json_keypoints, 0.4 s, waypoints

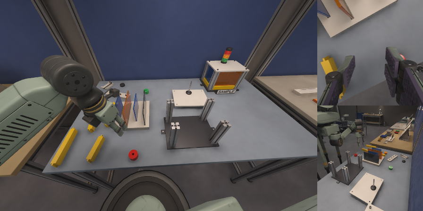R 506 75 149, 13 -11 -98, -65 -76 0, 44. Base. Camera 235 -22 500, 69 -19 -70, -27 -96 0
{"arm": {"points": [489.9, 89.2, 267.2, 526.7, 99.6, 149.1, 484.9, 51.4, 149.1]}, "base": [0.0, 0.0, 0.000]}

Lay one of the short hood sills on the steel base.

{"arm": {"points": [509.2, 205.1, 194.3, 546.6, 224.2, 77.5, 522.0, 165.4, 77.4]}, "base": [0.0, 0.1, 0.000]}
